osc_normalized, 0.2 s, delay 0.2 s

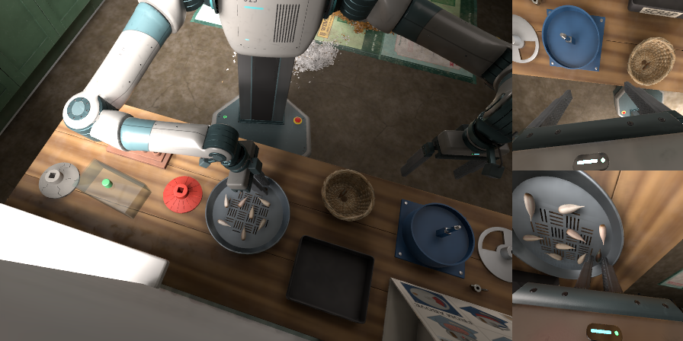R 535 5 26, 6 42 -91, -99 14 0, 21. L 521 433 158, 0 0 -100, 0 -100 0, 128. Base. Camera 847 -25 851, -40 1 -91, -4 100 2

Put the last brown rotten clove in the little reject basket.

[0.000, 0.000, 0.000, 0.000, 0.000, 0.000, 0.68, 0.000, 0.000, 0.000, 0.000, 0.000, 0.000, -1.00, 0.000, 0.000, 0.000]
